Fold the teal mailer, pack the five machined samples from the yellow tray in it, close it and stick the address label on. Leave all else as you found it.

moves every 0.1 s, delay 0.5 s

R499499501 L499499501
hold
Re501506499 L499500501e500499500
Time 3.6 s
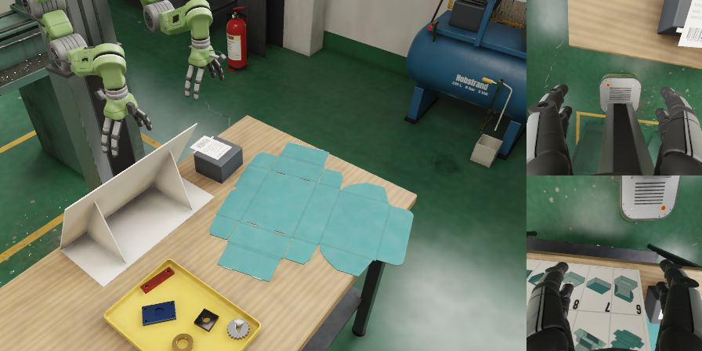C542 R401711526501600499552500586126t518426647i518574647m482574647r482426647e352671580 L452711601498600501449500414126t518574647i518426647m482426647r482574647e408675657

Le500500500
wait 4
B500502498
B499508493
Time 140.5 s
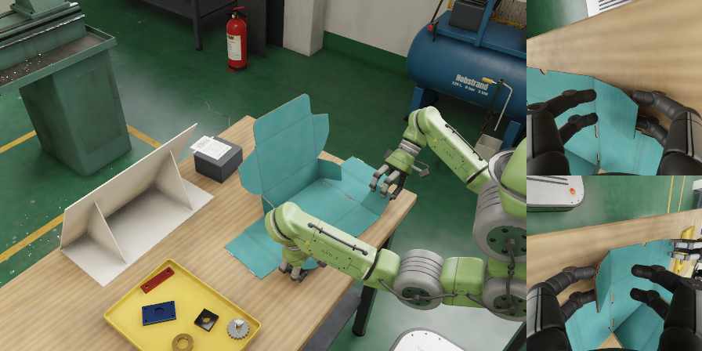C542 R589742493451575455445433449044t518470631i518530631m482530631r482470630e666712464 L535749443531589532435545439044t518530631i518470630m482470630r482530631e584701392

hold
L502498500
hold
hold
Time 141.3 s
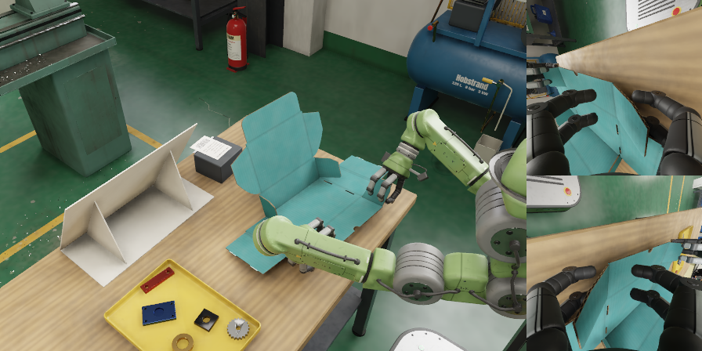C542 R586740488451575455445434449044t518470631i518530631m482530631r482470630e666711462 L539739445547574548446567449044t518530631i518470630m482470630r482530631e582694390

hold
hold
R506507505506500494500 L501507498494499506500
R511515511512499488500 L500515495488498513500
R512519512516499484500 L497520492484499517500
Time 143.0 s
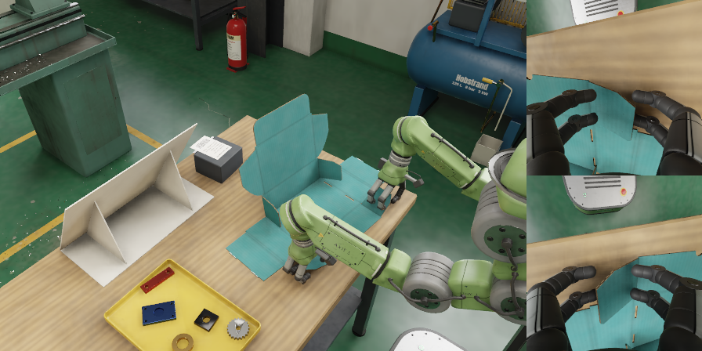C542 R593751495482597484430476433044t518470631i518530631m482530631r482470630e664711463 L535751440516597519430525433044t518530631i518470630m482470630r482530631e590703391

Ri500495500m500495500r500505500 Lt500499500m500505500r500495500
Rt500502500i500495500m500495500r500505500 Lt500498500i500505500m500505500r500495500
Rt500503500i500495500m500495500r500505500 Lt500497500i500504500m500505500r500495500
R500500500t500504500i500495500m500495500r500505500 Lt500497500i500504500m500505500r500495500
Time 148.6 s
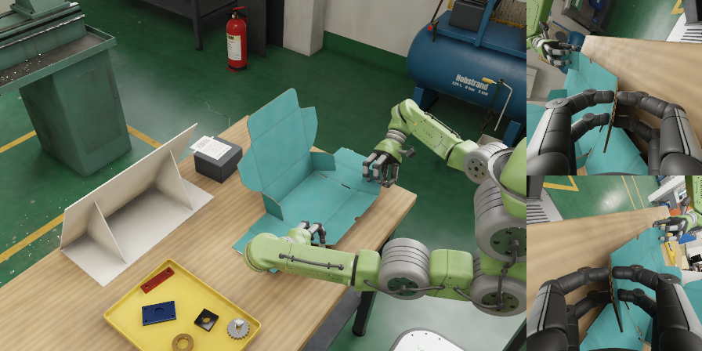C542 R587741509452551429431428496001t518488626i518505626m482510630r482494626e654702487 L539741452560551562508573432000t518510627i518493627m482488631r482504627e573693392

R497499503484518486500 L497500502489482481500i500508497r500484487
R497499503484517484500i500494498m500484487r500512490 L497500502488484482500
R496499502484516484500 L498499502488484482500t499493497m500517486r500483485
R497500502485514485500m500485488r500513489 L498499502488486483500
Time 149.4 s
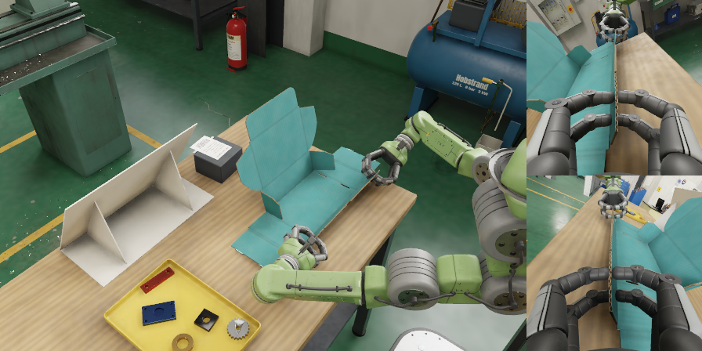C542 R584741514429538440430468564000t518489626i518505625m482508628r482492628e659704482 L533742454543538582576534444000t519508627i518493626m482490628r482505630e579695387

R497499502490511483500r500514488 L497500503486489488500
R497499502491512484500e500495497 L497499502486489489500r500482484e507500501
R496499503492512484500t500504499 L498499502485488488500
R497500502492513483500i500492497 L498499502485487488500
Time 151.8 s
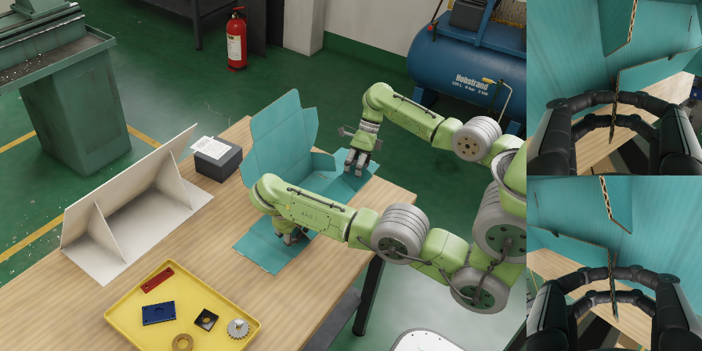C542 R572744520478587457543549576000t518488627i518504626m482507627r482491627e640684490 L527744461538587531567451556000t518510628i518494626m482491627r482507628e571678404

R510502496503492521500t500504499i500500501m500490493r500511492 L503503491520508508500t500495498i499501501m499512492r499486491
R514500494506490529500t500502499i500501501m500491494r500510493 L506501488527511512500t500496498i499501501m499511493r499487492
R516499493508489531500t500501499m500492495r500509494 L509499487529512514500i499501500r499488493
R513499495507483529500t500501500 L508500488527517513500t500497498m499510493
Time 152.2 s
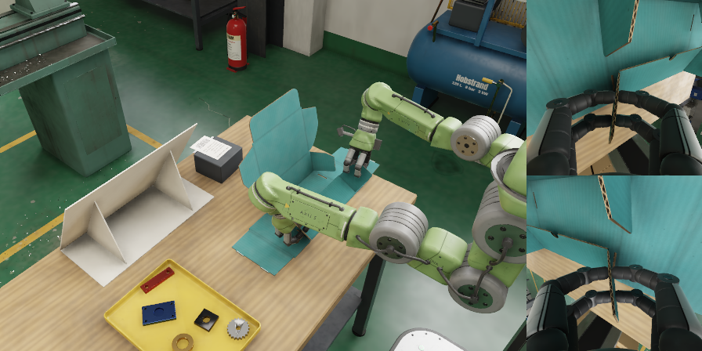C542 R572744520478587457543549576000t518488627i518504627m482508627r482491627e640684490 L527744461538587530567451557000t518510629i518494626m482490627r482507628e570678404

R510500498506476525500m500493496r500508495 L504501490523523511500t500498498r499489493
R507501501506473523500t500500501 L501502493521527510500m499509494
R506502502506473522500 L501503494520528510500t500499499r499489493
R507501500512472517500 L502502493514528515500
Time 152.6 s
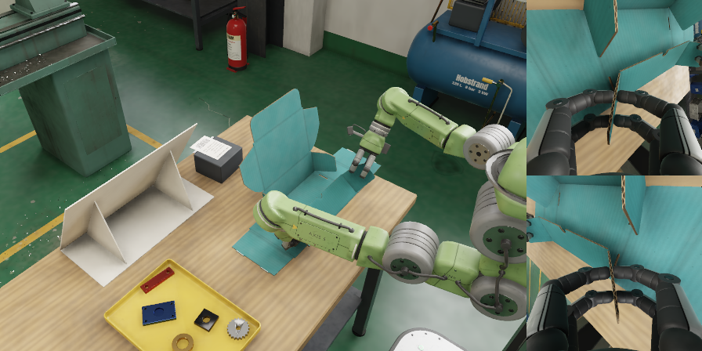C542 R575743519454579459515553584001t518489627i518506628m482508626r482491626e652689481 L528744459531579553580448530000t519509629i518493628m482490626r482506628e581688394

R508499498520471509500 L503500494505528521500
R508498498525470504500i499500500r500507496 L504499494499529525500
R507498499525470502500 L503499494497530525500t500500501
R505499499526475500500m499494496 L502500495494525526500
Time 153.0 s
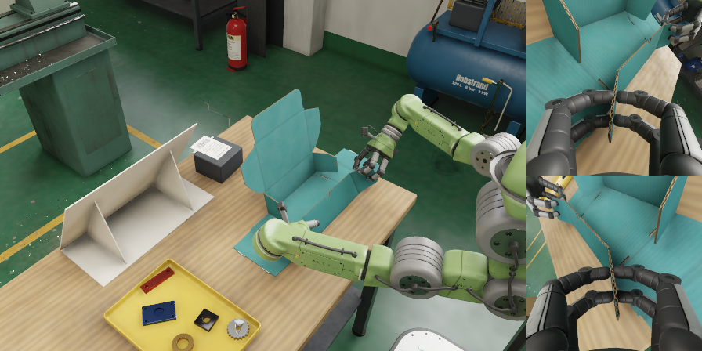C542 R578743518446565447469543585001t518489628i518506628m482508627r482491626e654693484 L529744457541566563590459485000t519508627i518492628m482491626r482506628e578691392

R503499499527482498500t500500499 L500500496492518527500
R503499499528486497500i499499499 L501499496491514528500t500499500m499508495r499490493
R504498499528488496500t500501498i500496495r500506496 L502498496491513527500
R504498500520491497500r500506497 L501498497493509519500
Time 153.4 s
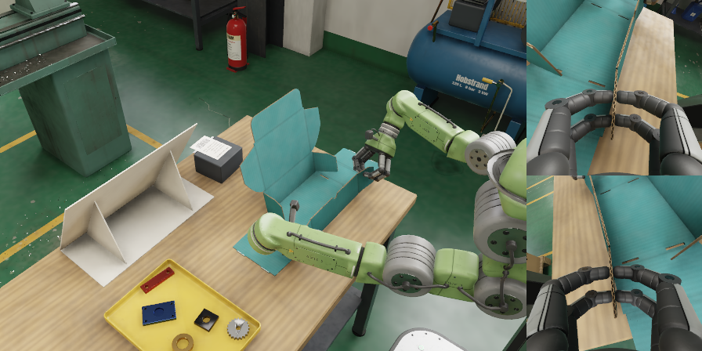C542 R581743516461577449434515573001t518489628i518506628m482507627r482491627e651693485 L530744455541577549585487449000t519508628i518492628m482491627r482506629e577692394

Rm500495497
Ri500497498r500507496
Rt500500501 Li499502499
Ri500497499
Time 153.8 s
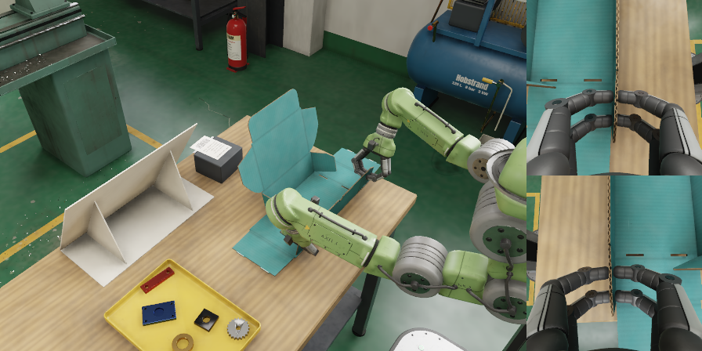C542 R582743516473593475420493559001t518489627i518506627m482507627r482491627e653696477 L530745454518593532573509432000t519509628i518492628m482491627r482506629e586695394

Rr500507495
R502499500t500501500 L500498498500501501500i499503498
R497500501499490503500t500501499 L498499501502510500500
R491500502498480505500 L495500506505520499500m500507495
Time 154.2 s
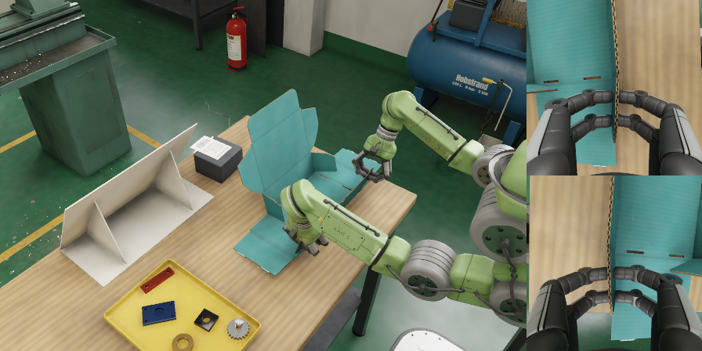C542 R582743517475595481417489555001t518489626i518506626m482507627r482491628e653696475 L530745454513595529570512429000t519508628i518492628m482491627r482506629e588696394

R487501503498473508500 L494500510508526499500
R486501503497472509500 L494500511509528499500t500499499m500507496
R486501503497473510500i500498499 L496501511510528499500
R486500503497473511500 L497500512511527500500
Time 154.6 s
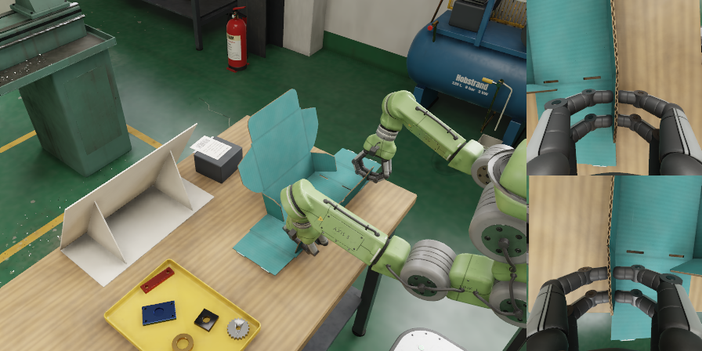C542 R582743517475595481417489555001t518489627i518506626m482507627r482491628e653696475 L530745454512595529569512429000t519508628i518492628m482491627r482506629e588696394

R487500499500472510500 L499500512510528502500
R488499496503470509500 L501500511508529505500t500498498i500506495m500506498
R488500494505470508500i500496497r500507498 L502500511507530506500
R488500494505470508500 L503500511507531506500m500507497
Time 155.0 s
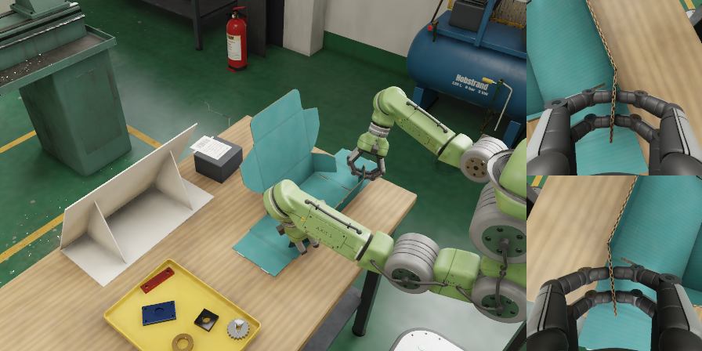C542 R576744518474591467404479518001t518489627i518505626m482507626r482491627e646695484 L528745459527591532535522409001t519508628i518492628m482491626r482507628e578695399

R490501493503471506500m500494496r500507497 L504500510506529504500t500499499
R492501492501473505500 L506500508505527502500m500508496r500489494
R494501491499475504500 L507500507504525500500
R494501490498476504500t500500501m500493495 L507500507505525499500m500509495
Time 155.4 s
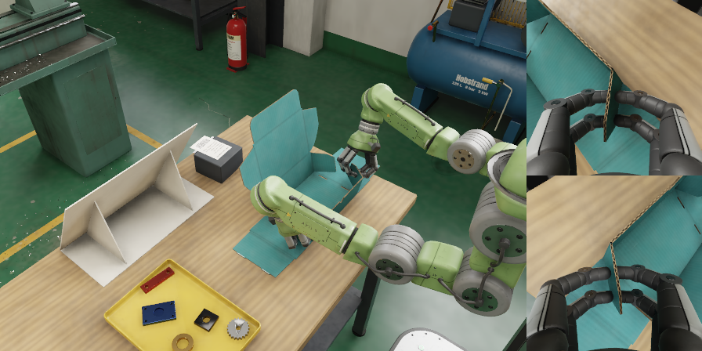C542 R571743517479589459408468477001t518489626i518507627m482508627r482490626e639694489 L528745464535589530495533406001t519507627i518491628m482490627r482507628e572694404

R494501490497476504500 L507500506505525498500t500500501m500509494
R494501489497477505500 L507500505505523498500
R498501495501492501500 L503500501501508501500m500510493
R503500503506511496500 L498500496496489504500
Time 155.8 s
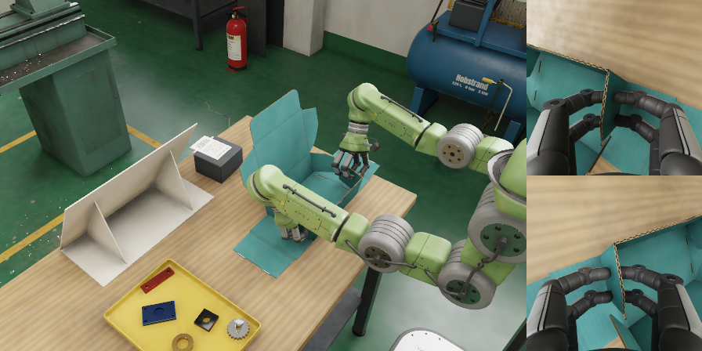C542 R568743514489588454427462444002t518489626i518507627m482508628r482490626e632691492 L531744468542589520459539418001t518507626i518490628m482489628r482507628e567691410

R508499507508523494500m500492494 L495499492493477507500
R510499509509527494500 L494499491493473508500
R510500509508527494500t500501499 L495499490492473507500i500507496
R510500507507526493500m500494496 L496500490492474505500i500507497
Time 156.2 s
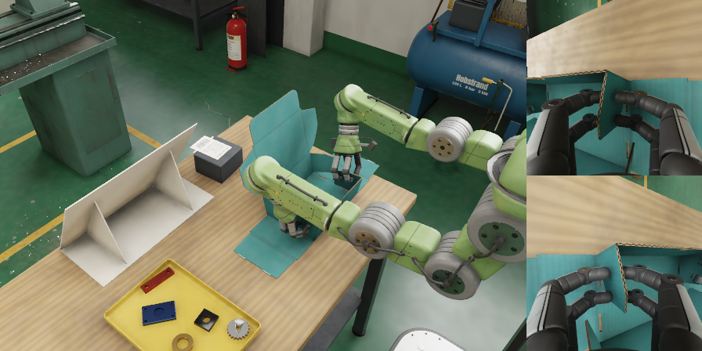C542 R566743511499587451446458427004t518488627i518508627m482509628r482490626e626688494 L534744470547587512439542433002t519508627i518489628m482489628r482508628e564688415

R511501506505525492500 L497501490492474504500t500499498i500507496m500507496
R511501506505524493500m500495497 L497500490492475503500i500506497m500507497
R508500504504517495500 L499500492495483502500
L500500496498492501500t500499500
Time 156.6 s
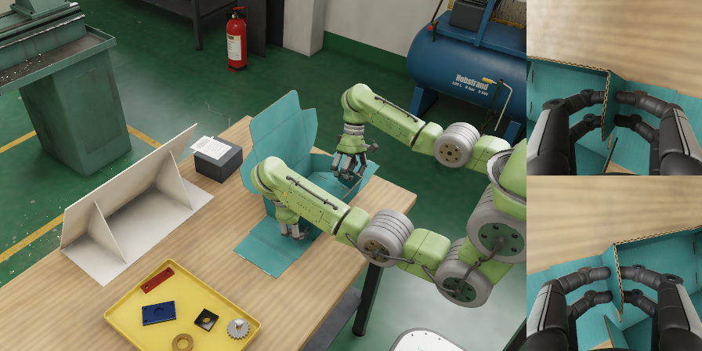C542 R568743514492593463421472446002t518489627i518507626m482507627r482490626e633691490 L530745467534593516462529412001t519508627i518491627m482490627r482507628e570691410

hold
hold
L500500499
hold
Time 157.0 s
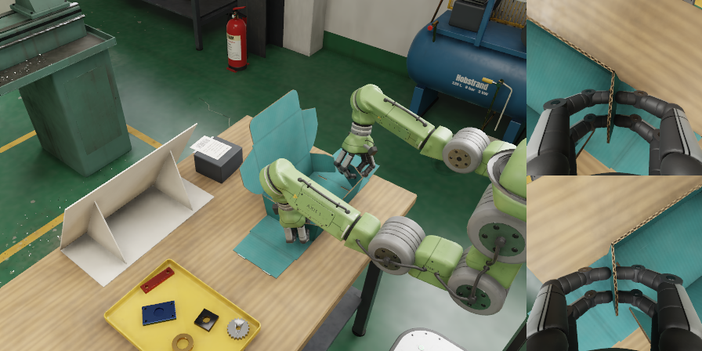C542 R572744517491596473405483473001t518489626i518506626m482507626r482491627e637692486 L528745463524596515491518402000t519508626i518492626m482491627r482506628e574692406

Rt500499500i500497498m500497497r500506497 Li500503499m500504498r500494496
Rt500494503i500505501m500504501r500498500 Li500501500m500501500r500499500
Rt500488505i500515504m500514503r500488503 Lt500501500i500499500m500499500r500501500
Rt500486504i500519505m500518504r500483504 Lt500502500i500499500m500498500r500501500
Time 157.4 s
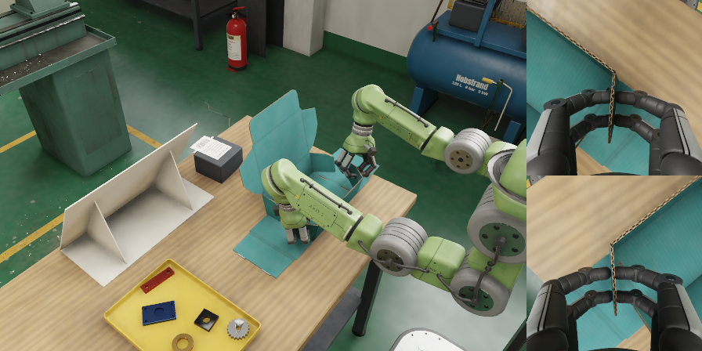C542 R572744517491596473405484474001t518489626i518506626m482507626r482491627e637692486 L528745463524596515493517402000t519507627i518492627m482491627r482507628e575692406

Rm500515503 Lt500503500i500498500m500498500r500502500
Lt500503500i500497500m500497500r500503500
Lt500508502i500491501m500492501r500511501
Lt500514502i500485502m500485502r500516501
